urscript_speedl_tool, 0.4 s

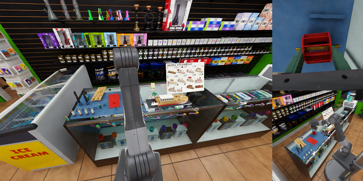R -60 514 712, -1 100 0, -26 0 96, 53. Head 4 36. Camera 579, 0 59 81, 100 0 0

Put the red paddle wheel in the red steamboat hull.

speedl(in_tool([0.001, 0.001, -0.028, 0.00, 0.00, 0.00]), a=5)
rq_move(155)
set_head([0.00, 0.00])
